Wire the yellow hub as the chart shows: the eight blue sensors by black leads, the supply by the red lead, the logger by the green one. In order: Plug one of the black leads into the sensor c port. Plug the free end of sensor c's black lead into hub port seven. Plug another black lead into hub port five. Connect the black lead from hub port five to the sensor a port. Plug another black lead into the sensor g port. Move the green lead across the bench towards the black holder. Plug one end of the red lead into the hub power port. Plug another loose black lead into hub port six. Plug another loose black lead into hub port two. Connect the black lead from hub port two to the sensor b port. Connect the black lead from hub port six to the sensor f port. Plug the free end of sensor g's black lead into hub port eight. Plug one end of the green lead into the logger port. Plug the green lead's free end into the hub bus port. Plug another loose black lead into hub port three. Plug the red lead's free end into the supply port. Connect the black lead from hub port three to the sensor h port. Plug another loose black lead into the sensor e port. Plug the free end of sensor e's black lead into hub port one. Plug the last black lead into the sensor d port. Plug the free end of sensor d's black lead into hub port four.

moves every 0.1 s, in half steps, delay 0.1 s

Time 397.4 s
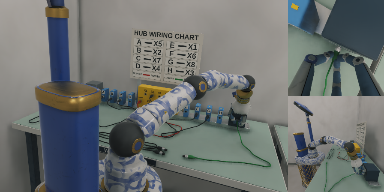C518 R631620536516592535591500459007t500485647i504509643m493507643e553561471

hold
R504498511
R503500506
R500500500
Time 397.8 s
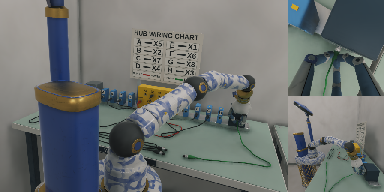C518 R631620536515592535591500459007t500485647i504509643m493507644e553562471

R500500498
R499500496
hold
Rt500524486i481483483m520485484
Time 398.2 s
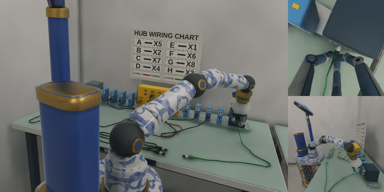C518 R631620536516592536591500458007t500485647i505509644m494507643e552559470

R500498498t500522488i484484486m517486487
Rt500521489i485485487m516487488
Rt500522488i483486486m517487487
R502498500t500516491i490490491m511490491
Rt500503497i503498499m498498499
Rt500494499i512503502m488503502
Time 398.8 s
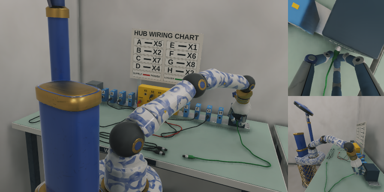C518 R631620536516592536591500458007t500485647i505509644m494507644e552559470

R500496498t500494500i513504503m487504503
R497492494t500494500i512503503m486504504
R497484492t500497500m493503502
R494470489t500499500i502500501m498501501
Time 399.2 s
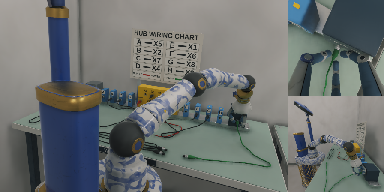C518 R631619535516592536591500458028t500478647i518511646m481511647e552558470

R489456484498498500500m501500500
R476434468496486499500t500501500
R461420450491472497500
R444424435487456496500
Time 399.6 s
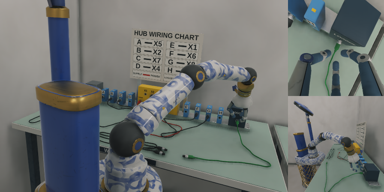C518 R626606528514593535594498467028t500478646i519511647m480511647e547546466

R432440429483444495500
R425458424481438495500
R420468419481434497500
R418478419484434499500
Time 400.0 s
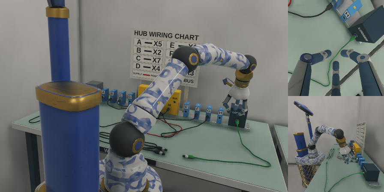C518 R613597514506595529600493503028t500478646i519511647m481511647e539533459

R418486419486434501500
R416494420488434502500e454454458
R416500418491434504500e454458458
R416506418491434504500
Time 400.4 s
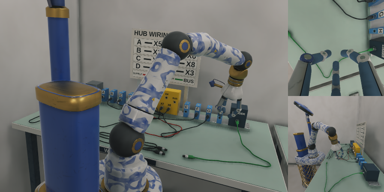C518 R593595495493598521584494554028t500478646i519511647m481511647e526519447

R418514419493434505500
R419526421493432507500
R423538422496432509500
R433558431498434511500
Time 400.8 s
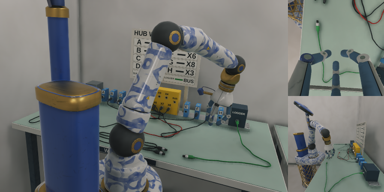C518 R576600478483598512550498587028t500478646i519511647m481511647e518513438

R441574442500436510500
R458578461499456508500
R478568478499480504500
R490552490
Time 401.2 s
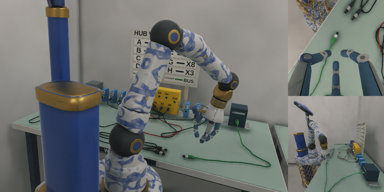C518 R567614469475597506521500598028t500478646i519511647m481511647e519513437

R497536496
R500518498500500500500
hold
hold
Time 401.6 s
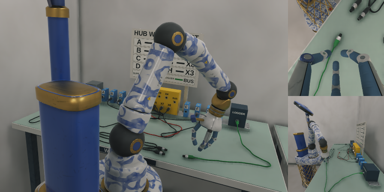C518 R567620468474597505520500598028t500478646i519511647m481511647e522514438

hold
R490508502
R482520503500498500500
R474534505500496500500
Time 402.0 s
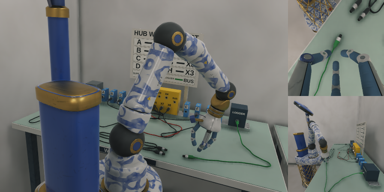C518 R565622468475597505520500598028t500478646i519511647m481511647e521514438

R470544503500496500500
R476540502
R488528500
R496520501
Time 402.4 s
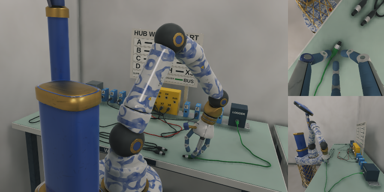C518 R560630469474597504518500598028t500478646i519511647m481511647e522515440

R498512500
hold
R500502500500498500500
R500502500
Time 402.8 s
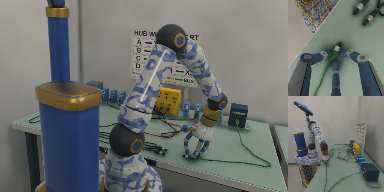C518 R560632469475597504518500598027t500478646i519511647m482510646e523515441

hold
Rm498502501
Rt500502500i497498499m501500501
R500504500496500501500t500505500i495497500m503499501
R498508500492500499500m503498501
R498510500489500498500t500505500i496497500m503498501
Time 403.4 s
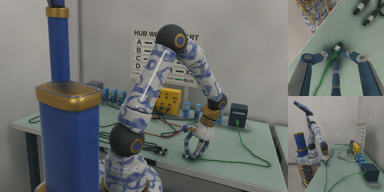C518 R560632469475597502517502599020t500481646i516510647m485509646e523516442

R498510500488500500500t500505500i495497499m502498501
R498510500490500500500t500503499i496497498m499499501
R498510500492500501500t500508495i488493493m505495496
Rt500516492i480488488m514491492
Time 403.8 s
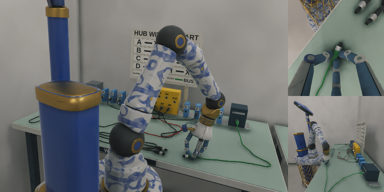C518 R560633469476597496517508598014t500483647i513508647m490507644e524517444

R498508500t500518491i479487487m516490490
Rm514490491
Ri485487489
hold
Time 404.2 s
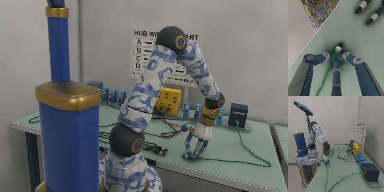C518 R560633469475597494517510598008t500484646i507508644m494506643e524517445

hold
R498500500
R498494500
R500480500
R500464500t500512495i491491494m507494496
R500454500
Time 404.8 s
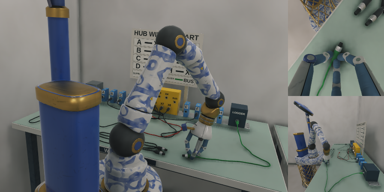C518 R560630469475597494517510598008t500484646i506508644m494506643e522516443

R500450500
R500454500t500514494i490490493m508493495
R500462500
R502478502t500513494i491490493
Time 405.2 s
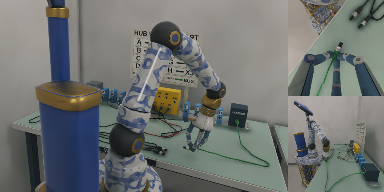C518 R560621469475597495517510598008t500484647i507508645m493506644e518513440

Ri490490493
R500500500
hold
B500499500
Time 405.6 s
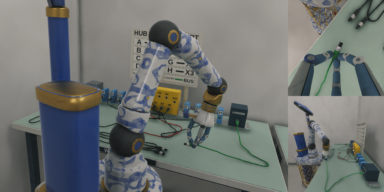C518 R560619469475597495517510598008t500484647i507508645m493506644e518513439

B499494500
B496484500
B493472500
B492464500
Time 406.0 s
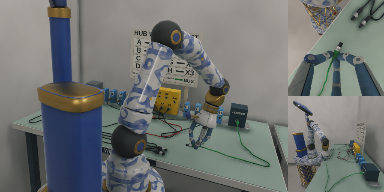C518 R564619465475597494517510598008t500484647i507508645m493506644e522513435

B491459500
B490458500
B491461500
B492467500
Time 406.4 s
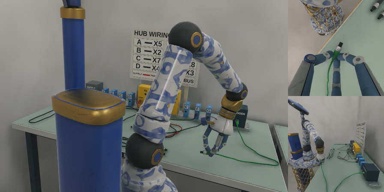C518 R575619453475597495517510598008t500484647i507508645m493506644e531513425

B494475500
B497487500
R498500502500500498500
hold
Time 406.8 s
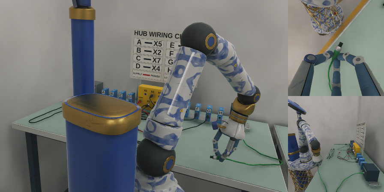C518 R581619447475597495517510598008t500484647i507508645m493506644e539513417

hold
hold
hold
R497486509500506498500
